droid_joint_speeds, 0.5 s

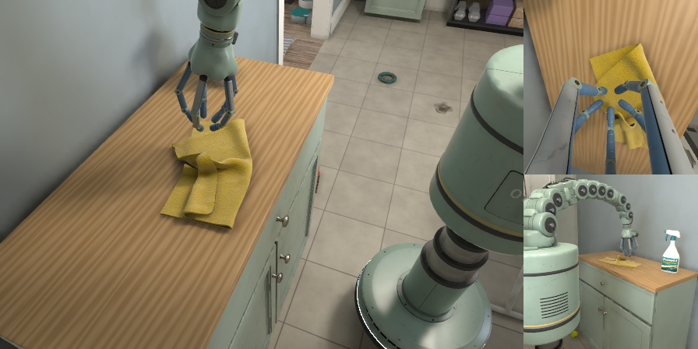R joints 60 23 13 8 -7 21 -121, 179 -660 987, 6 -23 -97, 78 61 -9, 30, tips 0 -21 192, 21 -7 192, 13 17 192, -13 17 191, -20 -7 191. Torso joints 233. Camera 703 -298 1484, -62 -27 -74, -38 93 -3

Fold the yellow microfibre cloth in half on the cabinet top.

[0.10, 0.10, -0.06, -0.15, 0.13, 0.13, -0.07, 0.83, 0.000, 0.000, 0.000, 0.000, 0.000, 0.000, 0.000, 0.000, 0.000, 0.000, 0.000, 0.000, 0.000, 0.000, 0.000, 0.002]
